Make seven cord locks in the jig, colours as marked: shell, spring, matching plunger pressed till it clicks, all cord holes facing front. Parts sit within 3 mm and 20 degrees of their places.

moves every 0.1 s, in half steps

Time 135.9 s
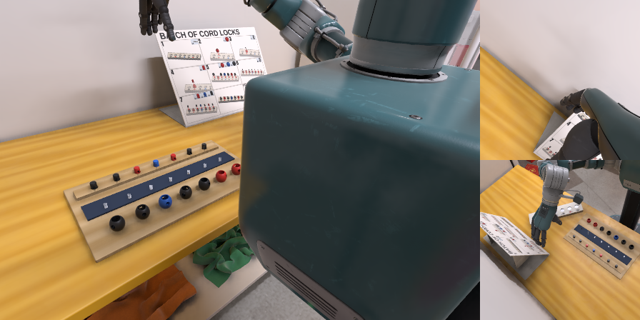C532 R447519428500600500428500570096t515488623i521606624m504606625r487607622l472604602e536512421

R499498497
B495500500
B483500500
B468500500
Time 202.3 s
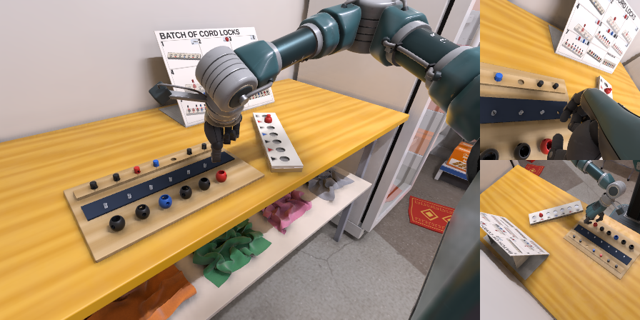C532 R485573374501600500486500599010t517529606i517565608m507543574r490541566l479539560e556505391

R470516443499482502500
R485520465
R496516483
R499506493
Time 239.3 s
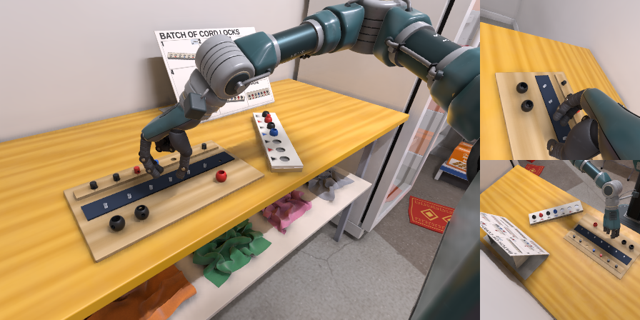C532 R464570354500600500401500510029t515525624i524569625m506569625r490540566l478539560e560505392

R460508447499464502500e458512491
R458518447500468500500e449518486
R458528447500474500500e446518483
R470532463499486502500e460518487
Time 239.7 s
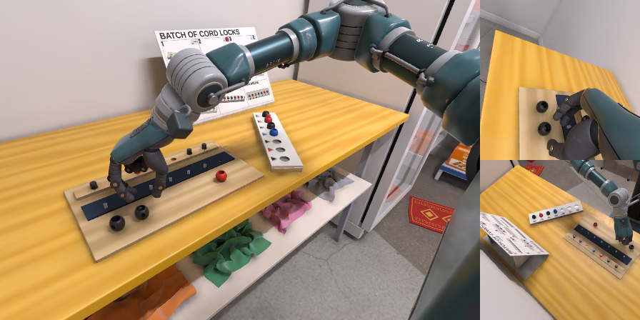C532 R455575343500600500401500488029t515525624i524569625m506569625r490540566l478539560e549508389

R488530484e482520496
R500520496500500500500
hold
hold
hold
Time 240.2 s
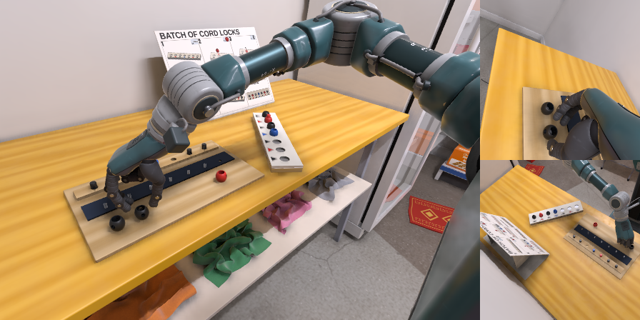C532 R455578342500600500401500488029t515525624i524569625m506569625r490540566l478539560e547510389

R498510495t500496500i500503500m500504500
R499520493
R498522495
R500516496
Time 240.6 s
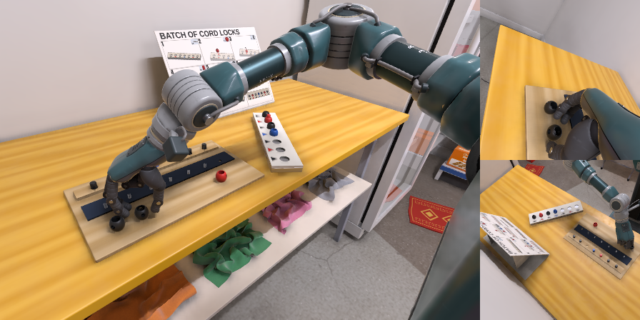C532 R454582342500600500401500488036t515522624i524572625m506572625r490540566l478539560e546512389

R499508497
hold
R501500498
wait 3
Rt500505500i500496500m500495500
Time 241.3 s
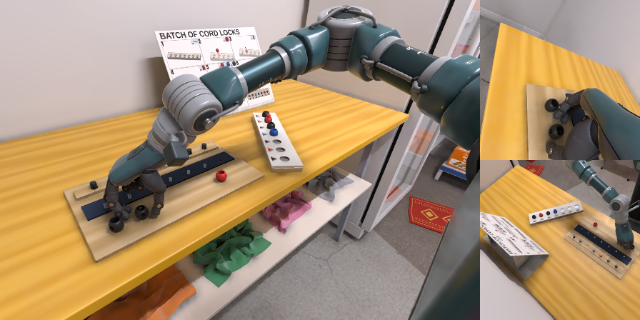C532 R454583342500600500401500488036t515521624i524572625m506573625r490540566l478539560e546513389

hold
Ri500496500
Rt500504500i500496500m500495500
Ri500496500m500495500
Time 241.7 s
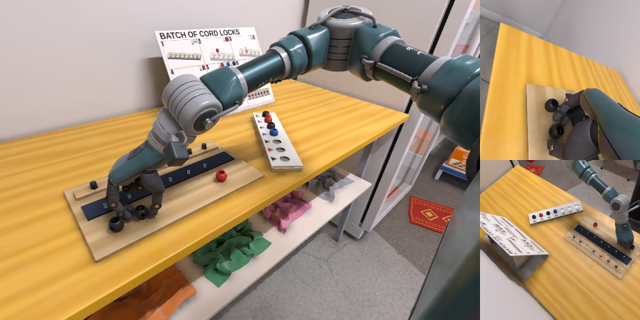C532 R454583342500600500401500488026t515526624i524568625m506567625r490540566l478539560e546513389

Rt500503500i500496500
Rt500503500i500496500m500495500
Rt500498500i500496500m500501500
Ri500496500m500501500
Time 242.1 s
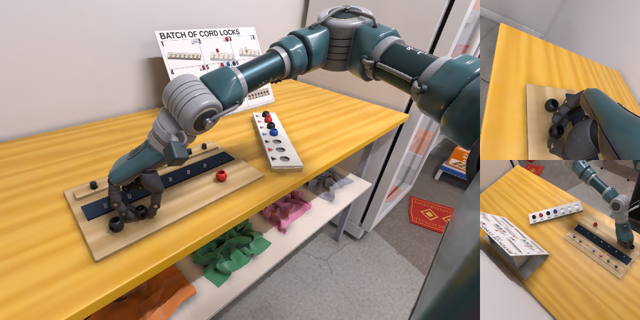C532 R454583342500600500401500488021t515527624i524563625m507564626r490540566l478539560e546513389

Rt500501500i500500501m500499499
Rt500506499i500499500m500496499
Rt501509499i499499499m500494499r500500497l501500497
hold
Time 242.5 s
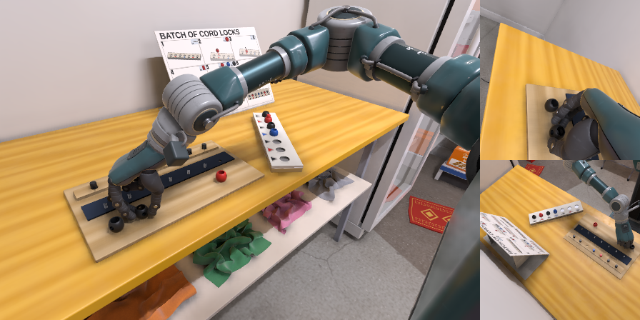C532 R454583342500600500401500488019t515528624i524561625m507563625r490540565l479539559e546513389

R500492496t500505499i500499499r500500497
R500476496r500500497l500500498
R510458507500504500500l500501498
R526442525500512500500r500501498
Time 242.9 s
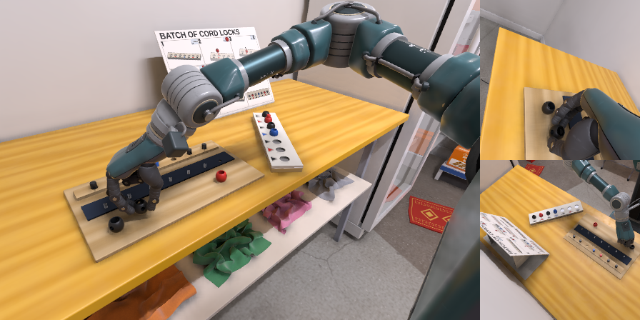C532 R455578342500600500401500489019t516528624i524561625m507563626r491540561l479539556e547510389

R539446537500522500500t499506499l500501499
R540462539500532500500r499501499l500501499
R538480538500536500500m499495498r499501499l500501499
R540490539501538498500t500507498r499501498l500501498
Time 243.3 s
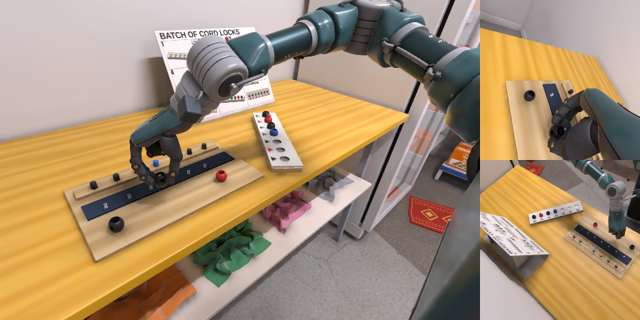C532 R463570351500600499401500511019t515528625i524561625m507563626r490541560l479541554e558505392

R543496541501538498500r500501498
R543498541502538501500
R543500541502536501500r500501499e535492504
R541502540501536498500
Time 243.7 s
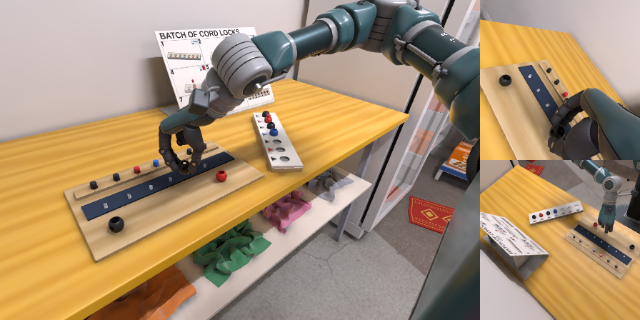C532 R473569360499600500408499538018t515529624i524561625m506563626r490542558l478541553e566504393

R541500542501538498500
R542498544501538498500
R543498547500536500500
R545500546500536500500
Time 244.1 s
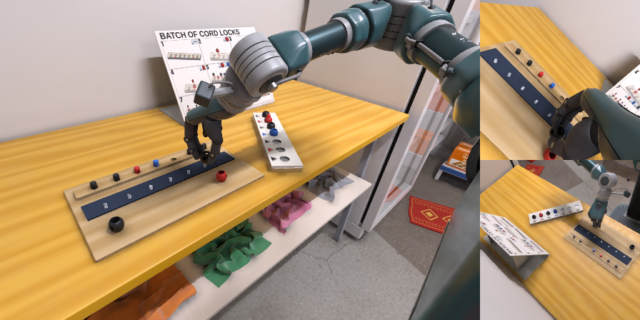C532 R482569371499600500422500563018t515529624i524561625m506563626r490542558l478541553e574504395

R546502544501538498500
R543502541501538498500
R542500538501536498500e526496500
R544498539501536498500m500494497
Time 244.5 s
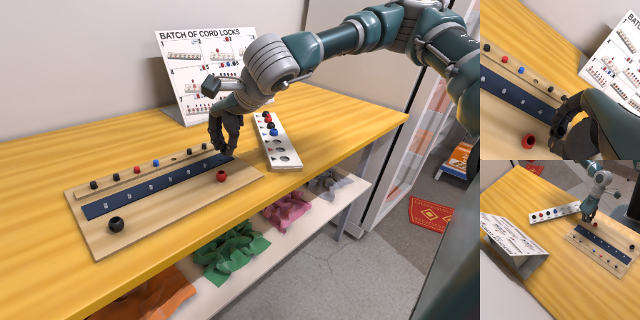C532 R492570381500600500443500582018t515529624i524561625m506563626r490542558l478541553e581504395

R543498541500538500500
R542498543500538500500
R540498544501538498500
R540498544501538498500
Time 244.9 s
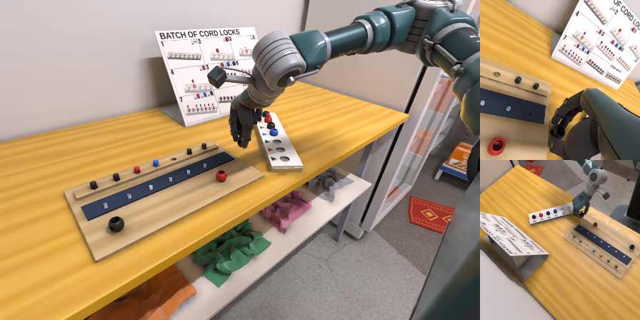C532 R501569390499600499469501595018t515529624i524561625m506563625r490542558l478541553e586505395

R541498542501536498500
R542498543503536499500
R542498543503538499500e522500499
R545498542500538500500e523500497
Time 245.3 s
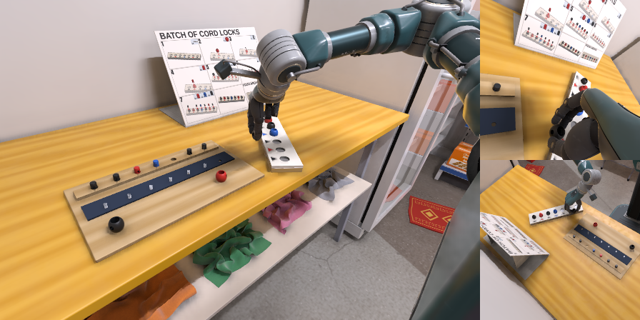C532 R511569400500600500497500600018t515529624i524561625m506563625r490542558l478541553e591506395

R546500540500536500500
R546506540501536498500t499507498
R546514544501536498500
R547524553500532500500
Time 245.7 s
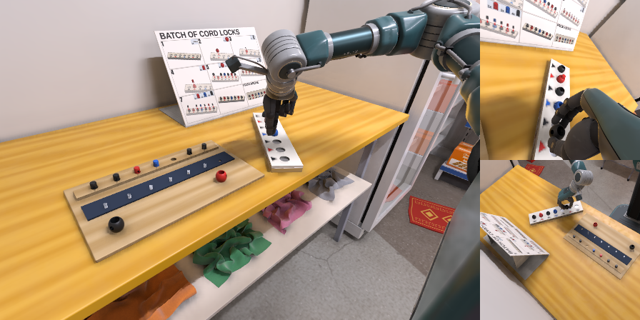C532 R521571410500600500524500597018t515529624i524561625m506563625r490542558l478541553e596508395

R540530544500522500500
R523534521
R507526505
R501512498
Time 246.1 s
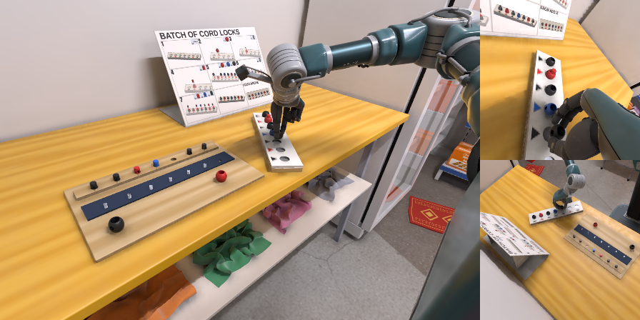C532 R526577417500600500534501594018t515529624i524561625m506563625r490542558l478541553e599512395

hold
R502498496500502500500
hold
hold
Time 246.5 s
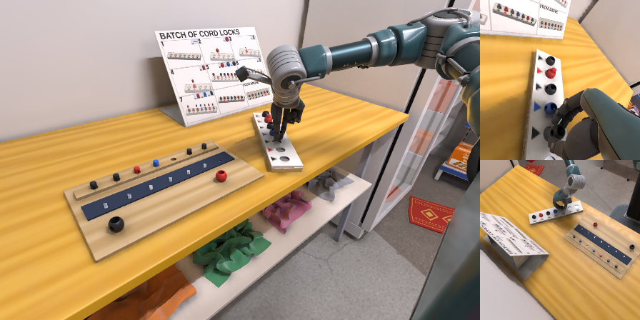C532 R527578417500600499534501594018t515529624i524561625m506563625r490542558l478541553e599512395

R496506498502504501500
R493512497502508501500
R495514498
R496512498
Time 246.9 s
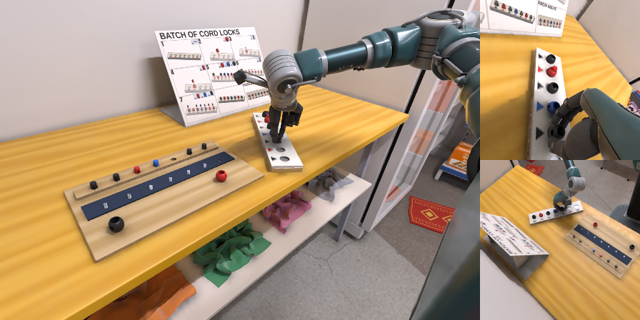C532 R526580417499600500538500593018t515529624i524561625m506563625r490542558l478541553e597512396

R499508497
hold
hold
R503500499
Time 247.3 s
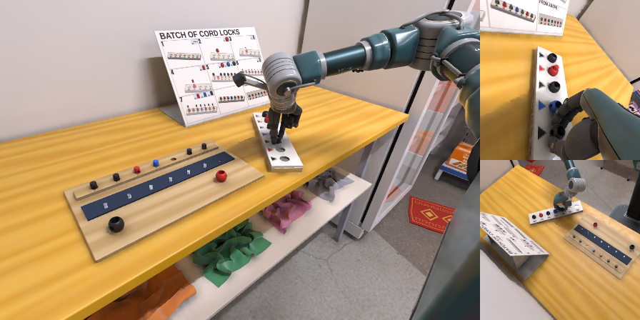C532 R526581417499600500538500593018t515529624i524561625m506563625r490542558l478541553e597513396

hold
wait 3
Rt499504499m500497499
R502500496t500501500i500500501m500499500
Rt500499500i500501500m500501500
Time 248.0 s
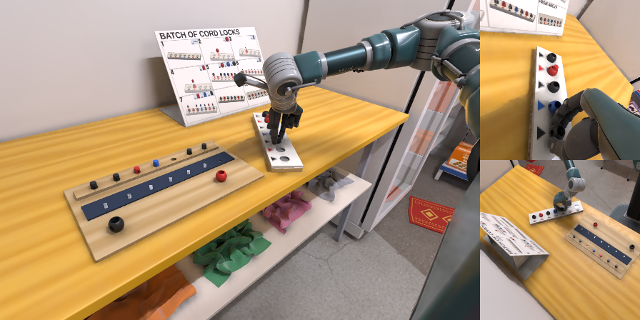C532 R526581417499600500538500593019t515528624i524561625m506563625r490542558l478541553e597513396

Rt500498500i500502500m500502500
Rt500498500i500503500m500503500
Rt500497500i500504500m500503500
Rt500496500m500503500
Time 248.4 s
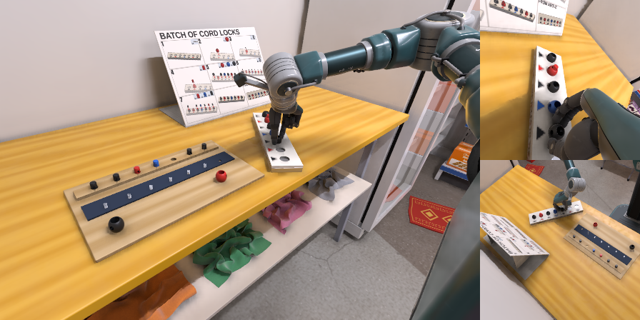C532 R526581417499600500538500593024t515526624i524565625m506566625r490542558l478541553e597513396

hold
Rt500497500m500502500
hold
Rt500498500
hold
R502490496
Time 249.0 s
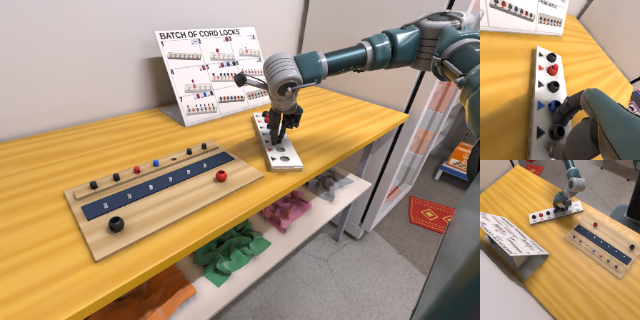C532 R526581417499600500538500593029t515523624i524566625m506568625r490542558l478541553e597513396

R501476498
R491464490500496500500i500502500r500498508l501498507e497482497
R480456476500488500500t500505500i499500500m500498500r500498507l501498506
R469460460501478498500t500501501i500503501m500501501r500499507l500498506
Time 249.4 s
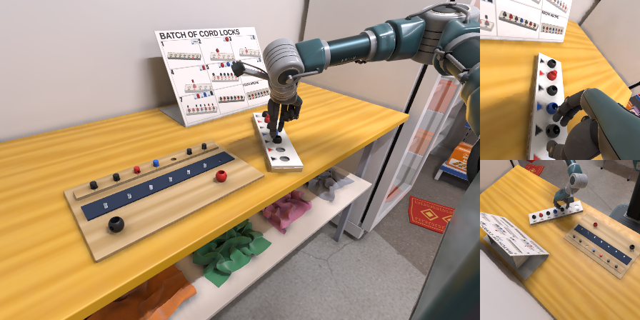C532 R523573413499600500532500595027t515525624i523567625m506567625r490540564l479539558e597509395

R463472449501470498500t500502500i500501500m500499500r500500502l500500502
R459484443500466500500t500499500i500502500m500502500r500500501
R458490442499464502500i500501500
R457496444500462500500
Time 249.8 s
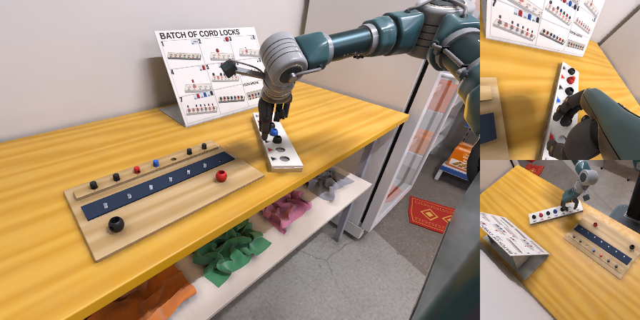C532 R514570402500600500506500600029t515524624i523569625m506569625r490540566l479539560e593507395

R456496446500462500500
R455498448500464500500e476488500
R457502448500464500500
R459502449500464500500
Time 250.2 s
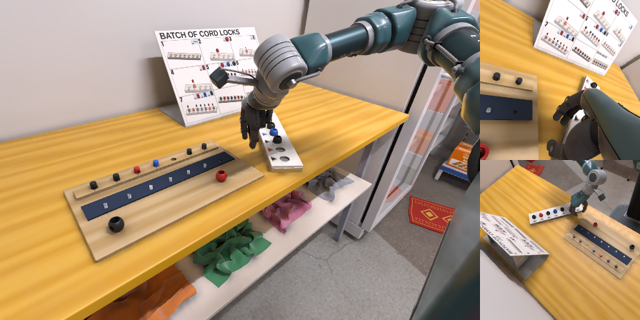C532 R505570391500600500478500598030t515524624i523569625m506569625r490540566l479539560e587505395

R459498449499464502500
R460498447499464502500
R463502445500464500500
R462510446500464500500
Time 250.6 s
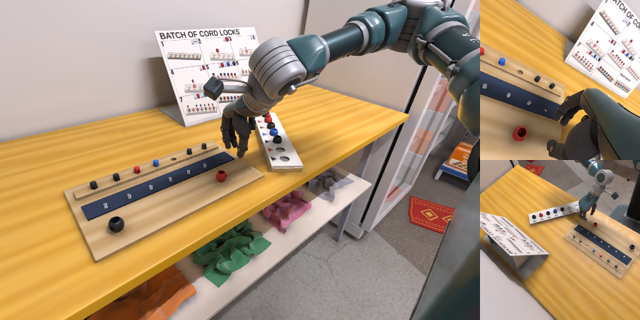C532 R496571379500600500452500588030t515524624i523569625m506569625r490540566l479539560e581504395

R462522448500466500500
R467530460499474502500e471510501
R480532476499486502500e480510500
R493524490
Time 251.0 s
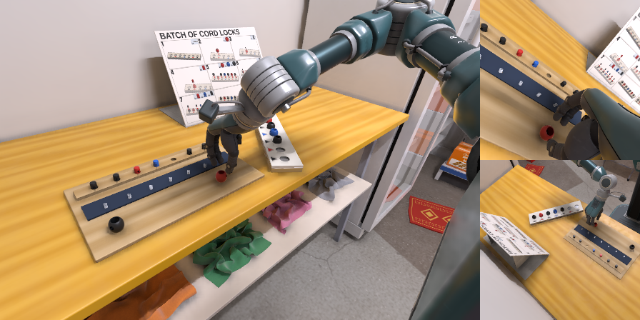C532 R490577373500600500439500579030t515524624i523569625m506569625r490540566l479539560e574506395

hold
hold
hold
R495512496t500497500i500503500m500503500
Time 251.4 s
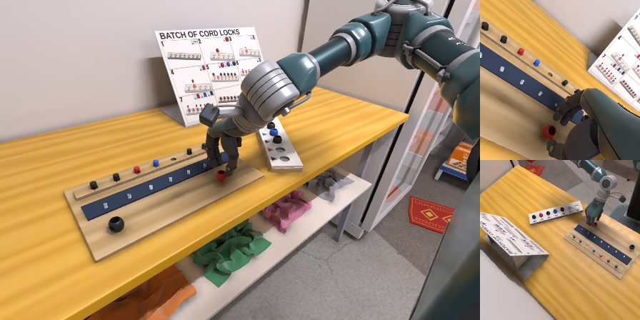C532 R490578373499600500439499579030t515524624i523569625m506569625r490540566l479539560e574507395

R492526494
R492528494
R497520497
R499510497
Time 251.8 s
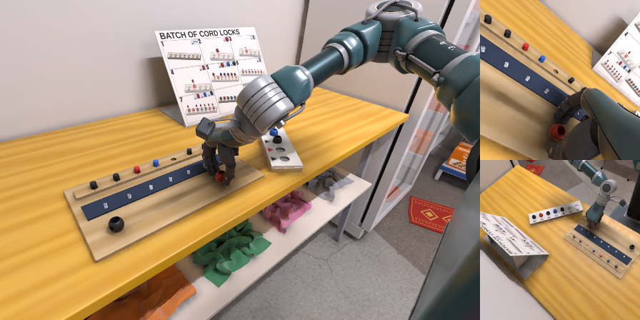C532 R489583372500600500439500579035t515522624i524572625m506572625r490540566l479539560e571509396

R501502498500500500500
hold
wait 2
R501496498
hold
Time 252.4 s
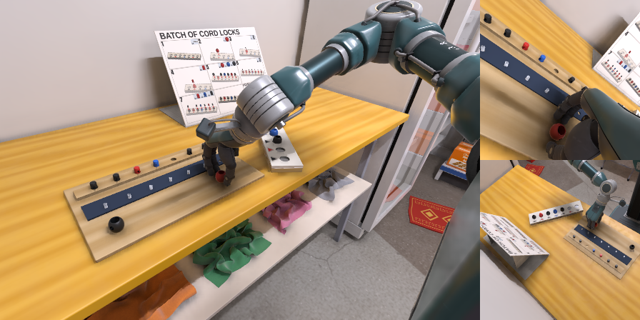C532 R489583372500600500439500579036t515522624i524572625m506572625r490540566l479539560e571510396

hold
hold
Rt500505500i500495500m500495500
hold
Ri500495500
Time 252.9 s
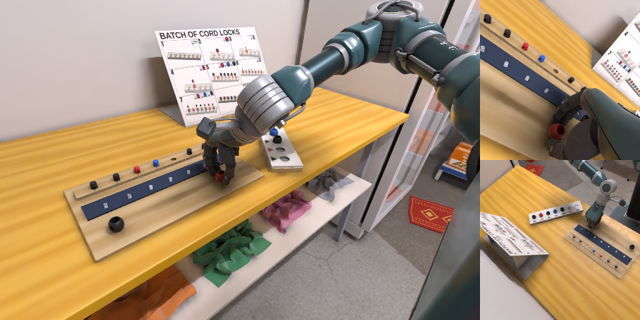C532 R489583372500600500439500579027t515526624i524568625m506568625r490540566l479539560e571510396

Rt500503500i500495500m500495500
Rt500503500i500495500m500495500
Ri500495500m500495500
Rt500503500i500495500m500498500
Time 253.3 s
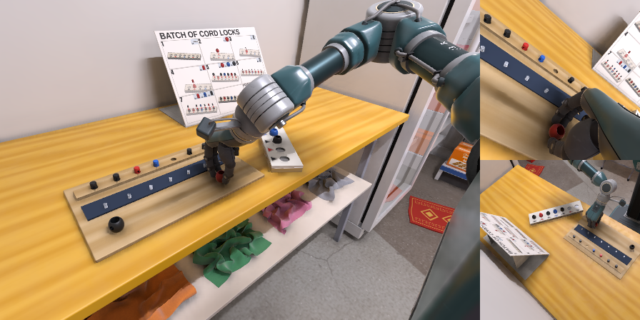C532 R489583372500600500439500579021t515527624i524562626m506564626r490540566l479539560e571510396

Rt500498500i500495500m500501500
Ri500494500m500501500
Rt500504499i500498499m500497499
Rt501508499m500496499r500500497l500500498
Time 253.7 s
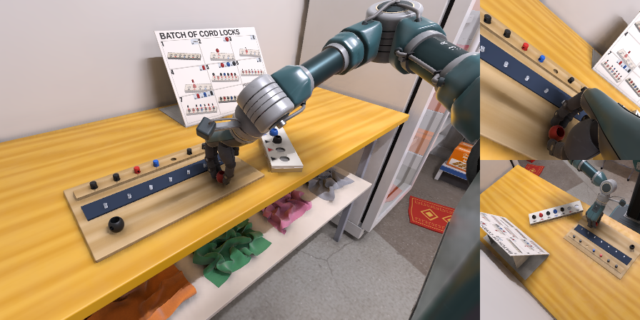C532 R489583372500600500439500579020t515526624i524559626m506563625r490540566l479539560e571510396

Rt501507499
Rr500500497l500500497
R501492498r500501498
R502476496t500505499i499498499r500501498l501501498
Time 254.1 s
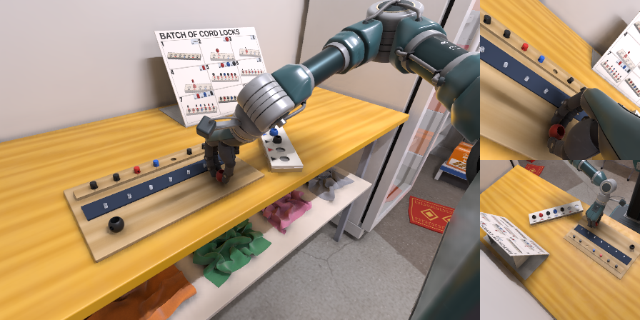C532 R489582372500600500439500579019t516528624i524561625m506563625r490541562l478539556e571509396

R507456503500498500500r500501498l501501498
R522442514500492500500m500497499r500501498
R541444531500488500500l500500498
R561458551500484500500l500500499
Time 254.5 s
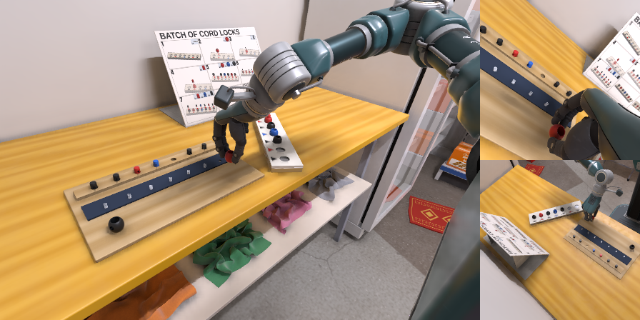C532 R496571377500600500434500575019t515528624i523561625m506563625r490542560l479540554e582505396

R573478563500482500500t500506499r500500499e632518492
R583492565500480500500i500497500e637530481
R585498565500480500500t500507499m500496499r500500498l500501499
R584502567501480498500
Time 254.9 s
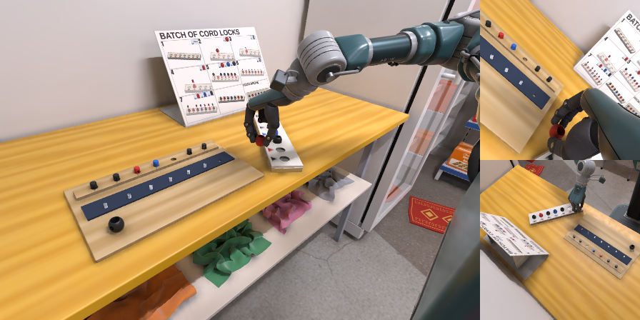C532 R514569393499600499424500565019t516528624i524560626m506563626r490542559l479541553e612512392

R577514564501482498500t500507498i499497499m500496498l500501499
R568530558500484500500r500501499l500500499
R551540542500488500500
R526538520503494499500
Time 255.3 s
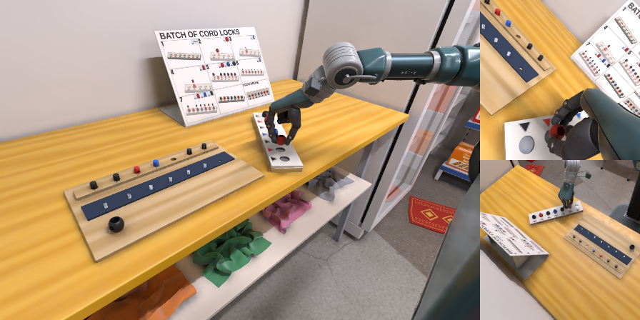C532 R527576404500600499417500556018t515528624i523560625m506563625r490542558l478541552e629522384

R507526503503498499500
hold
hold
hold
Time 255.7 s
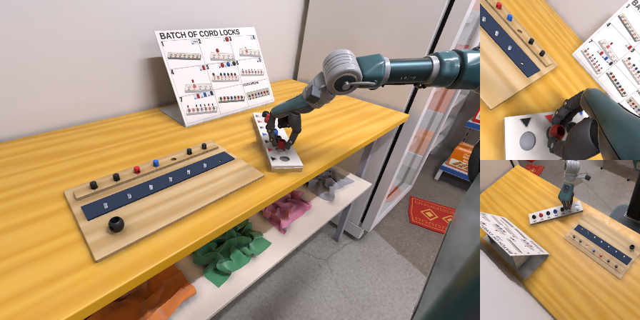C532 R527578404500600500417500556018t515528624i523560625m506563625r490543558l478541552e630523384

R500504500500506500500
R499508502500510500500
R498512499
R499512497
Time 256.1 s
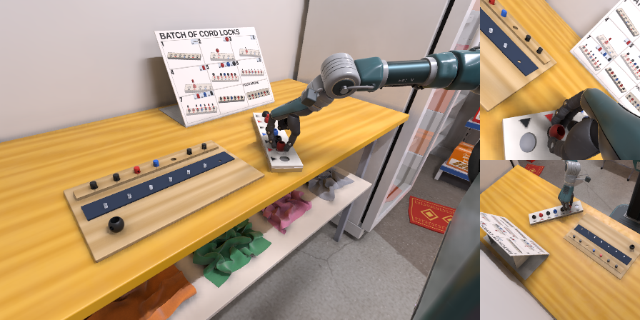C532 R527581405500600500420500559018t515528624i523560625m506563625r490543558l478541552e629523384

R500508496
hold
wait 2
Rt500503499i500499499m500498499
R501500498t500501500i500500501m500499500
